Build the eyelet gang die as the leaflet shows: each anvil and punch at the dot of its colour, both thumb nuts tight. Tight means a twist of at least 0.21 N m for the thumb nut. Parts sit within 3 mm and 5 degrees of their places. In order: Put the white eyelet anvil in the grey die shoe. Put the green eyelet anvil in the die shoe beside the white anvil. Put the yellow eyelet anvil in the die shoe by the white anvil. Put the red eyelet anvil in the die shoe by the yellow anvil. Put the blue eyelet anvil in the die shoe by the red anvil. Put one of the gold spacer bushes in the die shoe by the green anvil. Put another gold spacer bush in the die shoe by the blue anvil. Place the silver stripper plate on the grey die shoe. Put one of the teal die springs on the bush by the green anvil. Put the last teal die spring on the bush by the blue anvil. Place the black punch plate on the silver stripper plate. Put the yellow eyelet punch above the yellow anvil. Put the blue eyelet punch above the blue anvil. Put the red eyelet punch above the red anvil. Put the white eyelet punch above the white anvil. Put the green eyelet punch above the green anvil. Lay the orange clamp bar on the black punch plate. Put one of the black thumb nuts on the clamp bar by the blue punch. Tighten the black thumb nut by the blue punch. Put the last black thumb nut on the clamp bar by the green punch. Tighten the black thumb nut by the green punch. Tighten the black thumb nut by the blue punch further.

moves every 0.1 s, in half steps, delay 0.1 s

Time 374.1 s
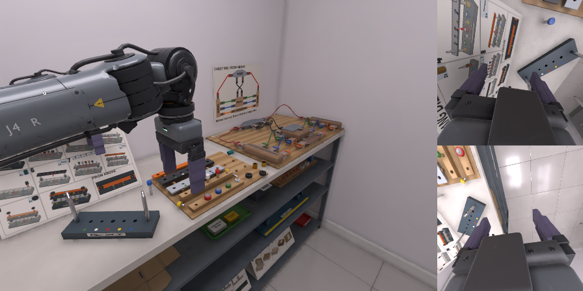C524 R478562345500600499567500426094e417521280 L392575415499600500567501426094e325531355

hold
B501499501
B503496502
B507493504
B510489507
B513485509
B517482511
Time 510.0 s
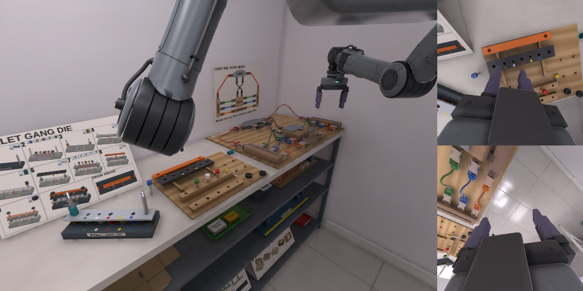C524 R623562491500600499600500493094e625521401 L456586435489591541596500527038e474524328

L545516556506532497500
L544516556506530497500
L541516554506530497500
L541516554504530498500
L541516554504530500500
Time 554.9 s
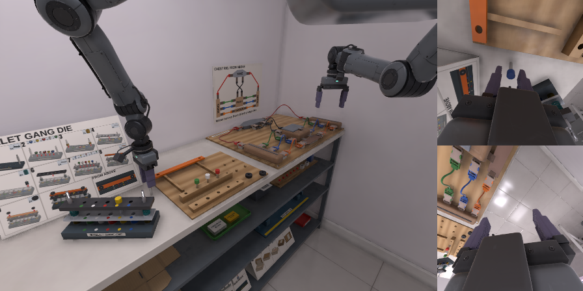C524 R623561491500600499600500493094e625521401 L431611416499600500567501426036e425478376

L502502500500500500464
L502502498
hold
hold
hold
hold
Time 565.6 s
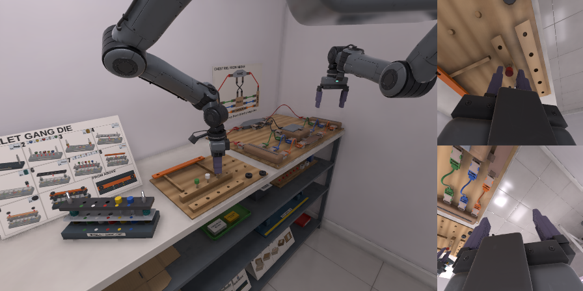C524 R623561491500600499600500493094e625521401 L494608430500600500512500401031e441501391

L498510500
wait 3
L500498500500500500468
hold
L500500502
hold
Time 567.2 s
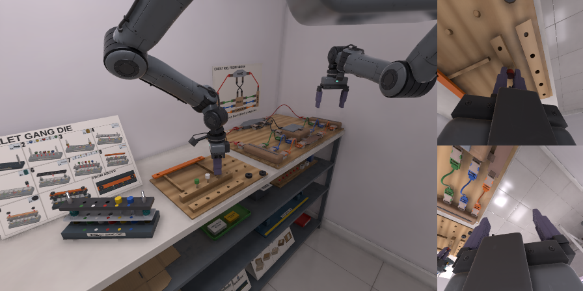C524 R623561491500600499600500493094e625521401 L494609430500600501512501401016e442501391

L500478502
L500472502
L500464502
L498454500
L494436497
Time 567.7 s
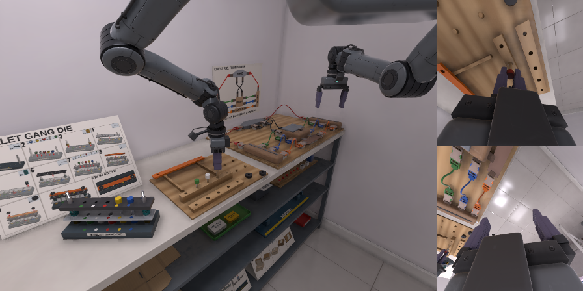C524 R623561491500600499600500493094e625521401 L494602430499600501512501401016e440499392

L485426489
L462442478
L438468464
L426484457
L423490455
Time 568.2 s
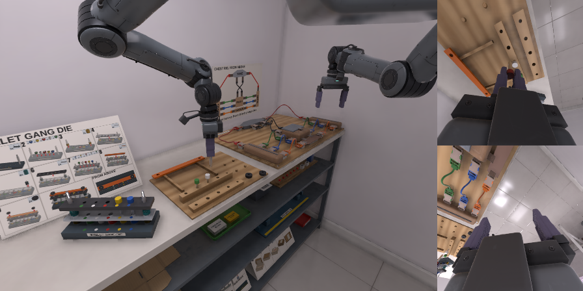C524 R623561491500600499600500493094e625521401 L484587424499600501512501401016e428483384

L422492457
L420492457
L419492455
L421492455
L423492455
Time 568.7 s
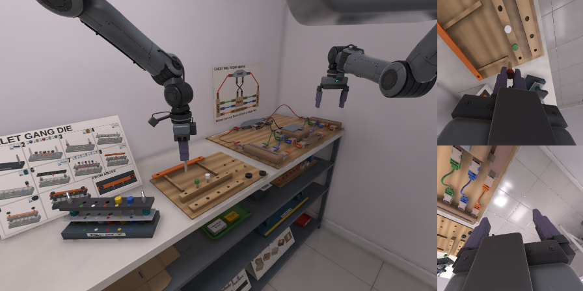C524 R623561491500600499600500493094e625521401 L464585413500600500512500401016e422466376

L424492457
L424492459
L424490459
L422490457
L422492457
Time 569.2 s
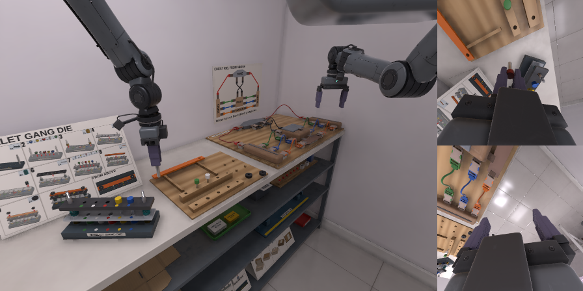C524 R623561491500600499600500493094e625521401 L441582400500600501512501401016e420445370

L422492459
L424494457
L427500449
L436506438
L454512440
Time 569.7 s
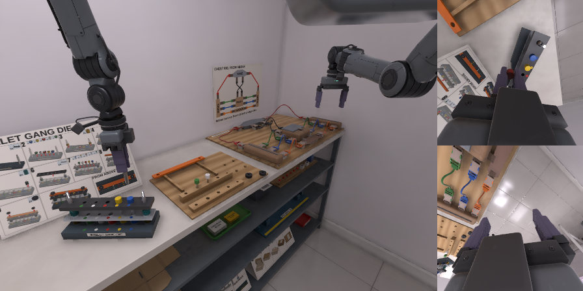C524 R623561491500600499600500493094e625521401 L422581389500600500512501401016e421438370

L471518447
L484518461
L490512475
L495504488
hold
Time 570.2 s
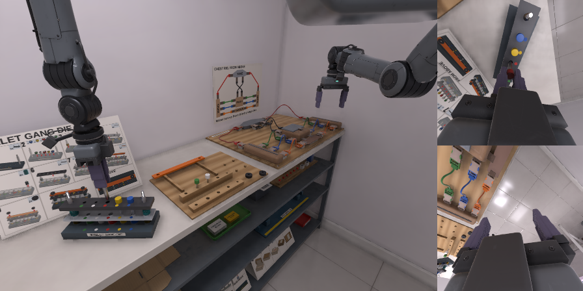C524 R623561491500600499600500493094e625521401 L414585376500600501512501401016e420440369

L500500500
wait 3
L500502500
L500504500
L500506500
L500510500
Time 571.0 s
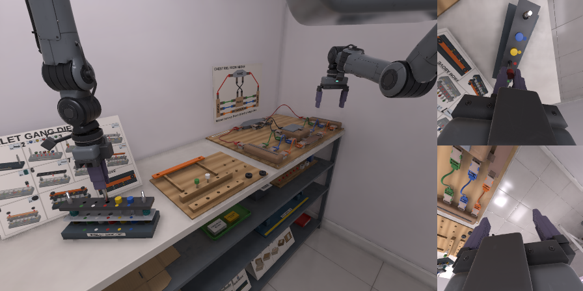C524 R623561491500600499600500493094e625521401 L414586376500600501512501401016e420441369

L500514500
L500516500
L500510500
hold
L500500500
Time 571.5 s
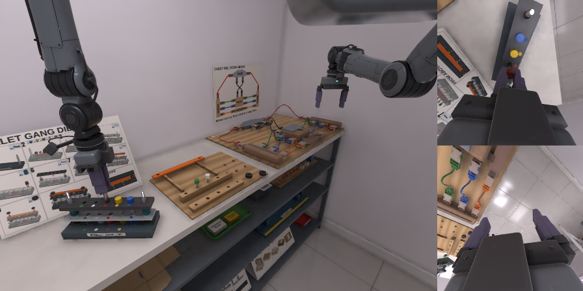C524 R623561491500600499600500493094e625521401 L414589376500600501512501401016e420444369

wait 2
L500506500
L500514500
L500518500
L498516500
L498516500
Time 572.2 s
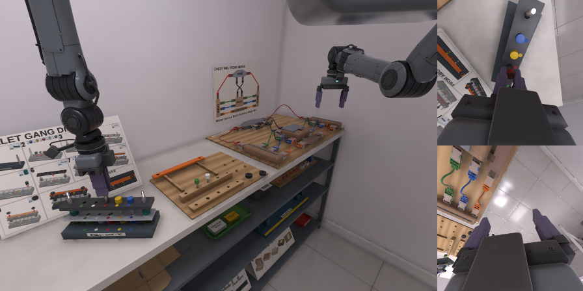C524 R623561491500600499600500493094e625521401 L414592376500600501512501401016e420447369

L500516500
L500516500
L500516500
L500516500
L500516500
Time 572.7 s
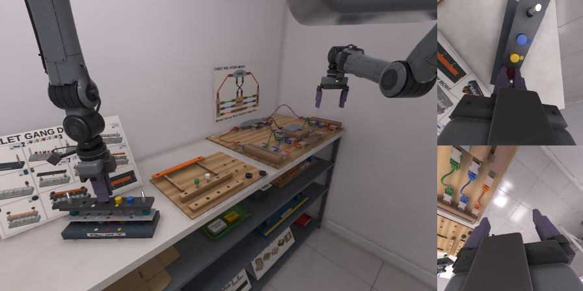C524 R623561491500600499600500493094e625521401 L414596376500600501512501401016e419451369

L500512500
L500508500
hold
hold
L500502500500500500516
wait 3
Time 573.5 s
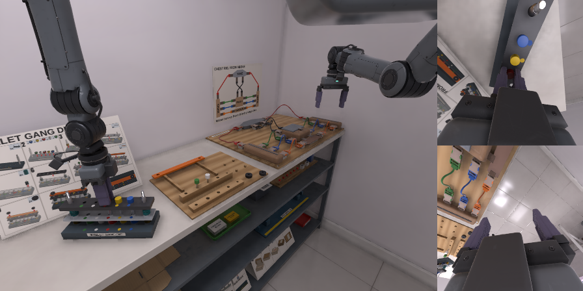C524 R623561491500600499600500493094e625521401 L414599376500600500512500401016e419454369

hold
hold
hold
hold
L500480500
L500458500
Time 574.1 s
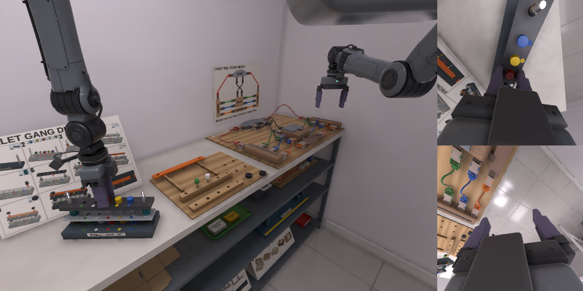C524 R623561491500600499600500493094e625521401 L414599376500600501512501401032e419454369

L509438507
L526432516
L549458531
L569492546
L581508553
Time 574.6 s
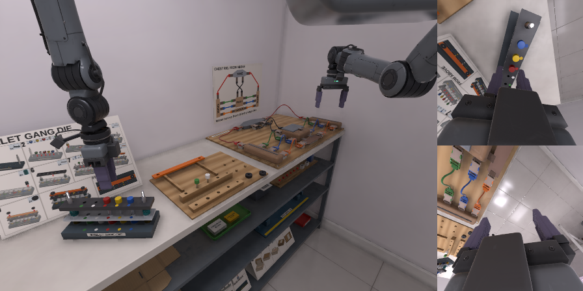C524 R623561491500600499600500493094e625521401 L419586380499600501512501401032e420441370

L581508553
L581510551
L581510551
L579510551
L577512551
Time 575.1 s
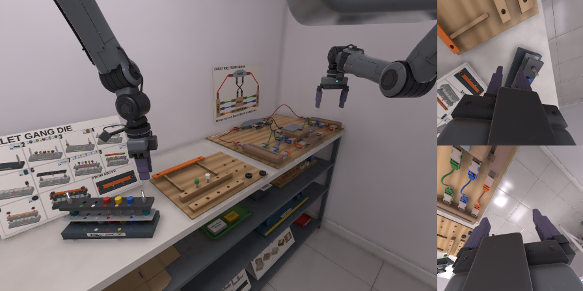C524 R623561491500600499600500493094e625521401 L442588394500600501512501401032e420449371

L579512551
L579510551
L577510551
L577510551e519570532
L579510551
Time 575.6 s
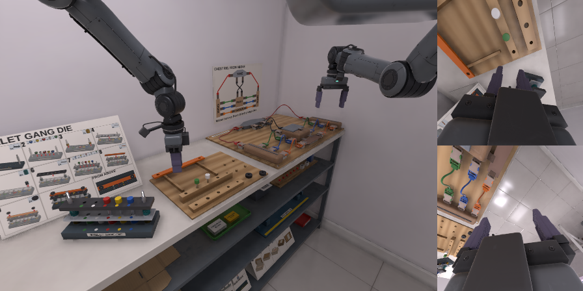C524 R623561491500600499600500493094e625521401 L465591409500600501512501401032e423471377

L577512551
L570526544
L560538539
L538550522
L515556511
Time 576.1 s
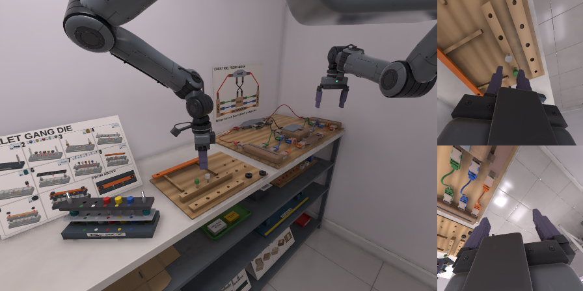C524 R623561491500600499600500493094e625521401 L483597421500600500512500401032e430487385

L500546500
L498532500
L498522500
L500516500
L500510498
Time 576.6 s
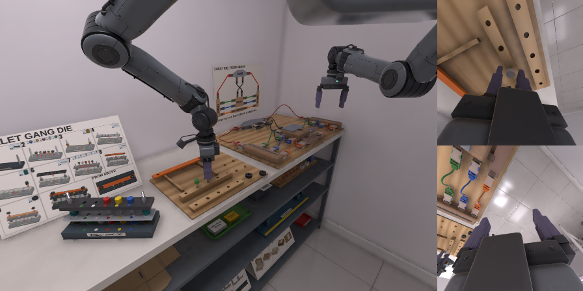C524 R623561491500600499600500493094e625521401 L485608422500600500512500401032e435494386

hold
L500500500
hold
L500500502500500500468
hold
L500500500
hold
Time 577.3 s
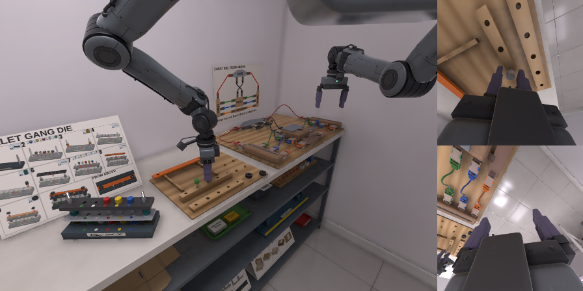C524 R623561491500600499600500493094e625521401 L485609422500600500512500401030e435495386

hold
hold
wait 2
L500494500
L500486500
L500476500
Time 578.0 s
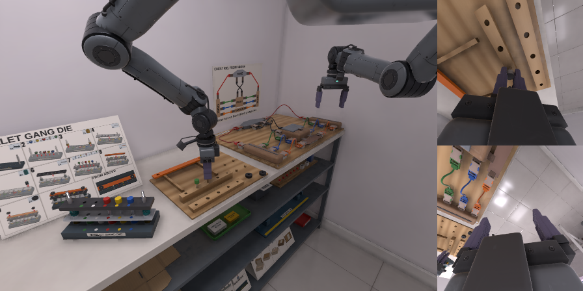C524 R623561491500600499600500493094e625521401 L485608422500600500512501401016e435495386

L500470498
L498462500
L498454502
L494436499
L483424490
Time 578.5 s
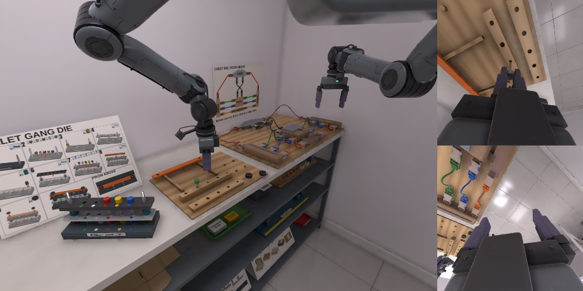C524 R623561491500600499600500493094e625521401 L485598422500600501512501401016e432490386

L454442478
L428470465
L418484458
L416490458
L414494462
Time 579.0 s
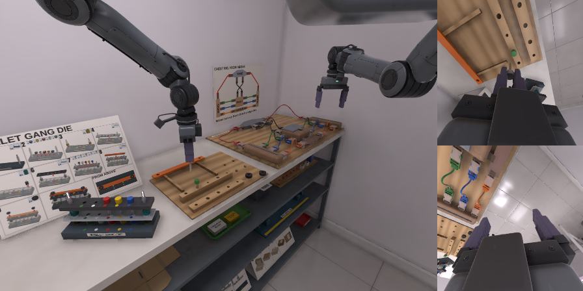C524 R623561491500600499600500493094e625521401 L468586414500600500512500401016e423472378

L412494464
L412492464
L414492462
L416492462
L418492462
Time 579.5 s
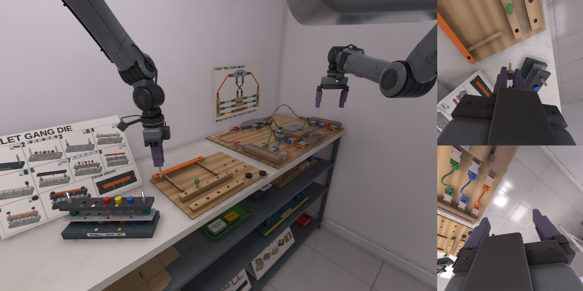C524 R623561491500600499600500493094e625521401 L445584403500600500512500401016e420453372

L416494462
L414494460
L412492460
L414490462
L421494455
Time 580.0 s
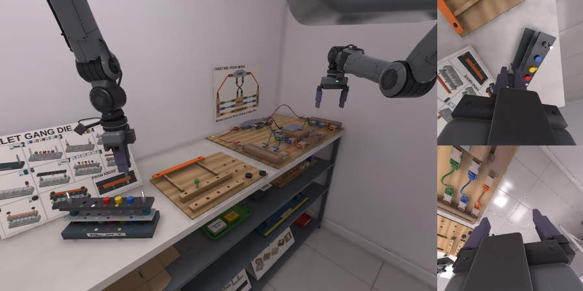C524 R623561491500600499600500493094e625521401 L421582393500600500512500401016e420441369

L429502447
L448510443
L467516447
L482516460
L491512471
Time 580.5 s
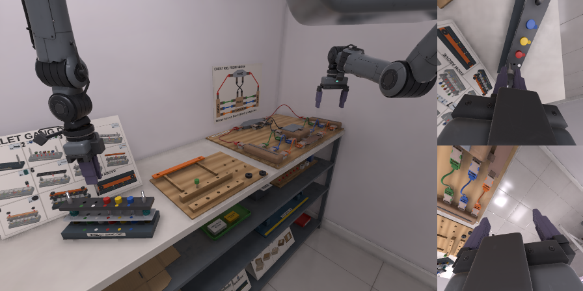C524 R623561491500600499600500493094e625521401 L407585378500600500512500401016e420440369

L495506484
hold
hold
hold
L502504502502500500500
L502508502
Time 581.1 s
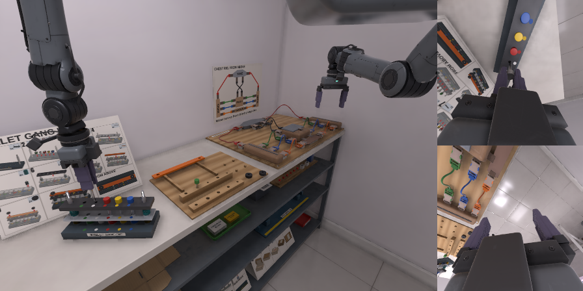C524 R623561491500600499600500493094e625521401 L406586376500600500512500401016e420441369

L502506502502500500500
hold
hold
L500502500
L500504502
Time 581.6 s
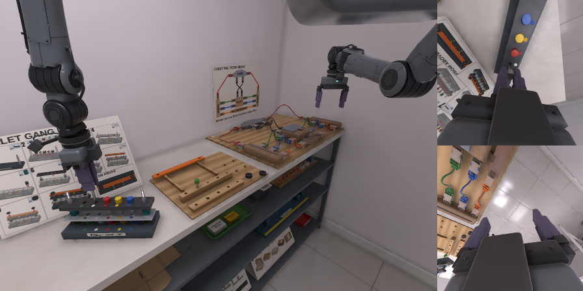C524 R623561491500600499600500493094e625521401 L406587376500600502512502401016e420442369

L500508502
L500510500
L500512500
L500512500
hold
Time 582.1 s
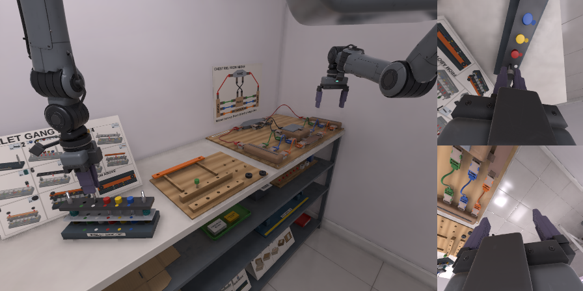C524 R623561491500600499600500493094e625521401 L406589376500600502512502401016e420445369

L500502500
hold
hold
L500506500
L500514500
L500516500
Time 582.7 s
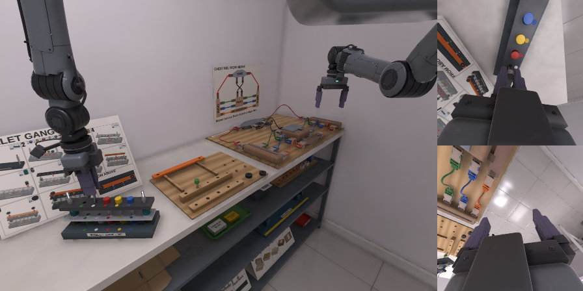C524 R623561491500600499600500493094e625521401 L406591376500600502512502401016e420446369

L500516500
L500516500
L500514500
L500514500
L502514500
